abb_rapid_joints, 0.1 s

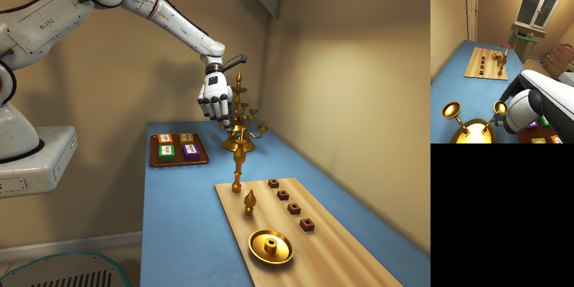R joints -23 46 71 -67 103 126, 700 94 113, 29 -15 -95, -49 -87 -1, 17, tips 20 39 176, 21 91 178, 10 64 89, -14 61 79, -31 60 72. Torso joints 505. Base. Camera 393 -678 392, 29 87 -39, 95 -30 5
MoveAbsJ [-22.9,46.3,71.4,-67.3,103.3,126.3], vmax, fine, tool0;
g_MoveTo 17.2;
Set_thumb [20.2,38.6,176.0];
Set_index [21.5,90.6,177.7];
Set_middle [9.6,63.7,88.6];
Set_ring [-14.2,61.2,79.3];
Set_little [-31.2,59.9,71.8];
Set_torso [505.0];
Set_base [0.0,0.0,0.0];

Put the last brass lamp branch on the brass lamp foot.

MoveAbsJ [-22.9,46.6,71.5,-67.0,102.6,126.8], vmax, fine, tool0;
g_MoveTo 2.4;
Set_thumb [22.6,59.3,170.4];
Set_index [24.5,70.2,171.6];
Set_middle [9.5,63.7,88.5];
Set_ring [-14.4,61.5,79.0];
Set_little [-30.5,59.5,72.3];
Set_base [0.0,0.1,0.0];
